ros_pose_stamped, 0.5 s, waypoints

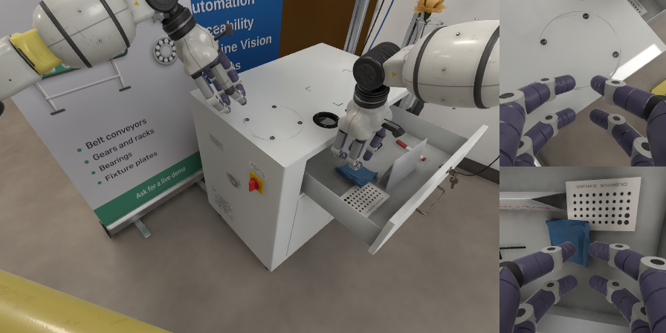R 879 -136 791, 17 -12 -98, -81 55 -21, 19, tips 29 -22 235, 29 22 234, -29 22 235, -29 -22 234. L 848 288 951, 17 -47 -87, -94 -35 0, 22, tips 30 24 234, 29 -24 235, -29 -24 235, -29 24 235. Camera 149 23 1398, 67 20 -71, 29 -96 0
right_pose: {position: {x: 0.8792, y: -0.1360, z: 0.7910}, orientation: {x: -0.463, y: 0.880, z: -0.092, w: 0.047}}
right_gripper: {position: 0.0185}
right_thumb: {thumb_x: 0.0292, thumb_y: -0.0221, thumb_z: 0.2346}
right_index: {index_x: 0.0295, index_y: 0.0221, index_z: 0.2343}
right_middle: {middle_x: -0.0295, middle_y: 0.0223, middle_z: 0.2347}
right_ring: {ring_x: -0.0295, ring_y: -0.0219, ring_z: 0.2344}
left_pose: {position: {x: 0.8483, y: 0.2878, z: 0.9508}, orientation: {x: 0.794, y: -0.550, z: 0.210, w: 0.149}}
left_gripper: {position: 0.0220}
left_thumb: {thumb_x: 0.0297, thumb_y: 0.0237, thumb_z: 0.2342}
left_index: {index_x: 0.0295, index_y: -0.0239, index_z: 0.2346}
left_middle: {middle_x: -0.0295, middle_y: -0.0237, middle_z: 0.2346}
left_ring: {ring_x: -0.0295, ring_y: 0.0242, ring_z: 0.2346}

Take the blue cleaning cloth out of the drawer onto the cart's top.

right_pose: {position: {x: 0.8835, y: -0.1366, z: 0.7518}, orientation: {x: -0.464, y: 0.883, z: -0.063, w: 0.034}}
right_gripper: {position: 0.0325}
right_thumb: {thumb_x: 0.0292, thumb_y: -0.0291, thumb_z: 0.2346}
right_index: {index_x: 0.0295, index_y: 0.0291, index_z: 0.2343}
right_middle: {middle_x: -0.0295, middle_y: 0.0293, middle_z: 0.2347}
right_ring: {ring_x: -0.0295, ring_y: -0.0289, ring_z: 0.2344}
left_pose: {position: {x: 0.8484, y: 0.2877, z: 0.9509}, orientation: {x: 0.794, y: -0.550, z: 0.210, w: 0.149}}
left_gripper: {position: 0.0222}
left_thumb: {thumb_x: 0.0297, thumb_y: 0.0238, thumb_z: 0.2342}
left_index: {index_x: 0.0295, index_y: -0.0242, index_z: 0.2342}
left_middle: {middle_x: -0.0295, middle_y: -0.0245, middle_z: 0.2348}
left_ring: {ring_x: -0.0295, ring_y: 0.0241, ring_z: 0.2347}
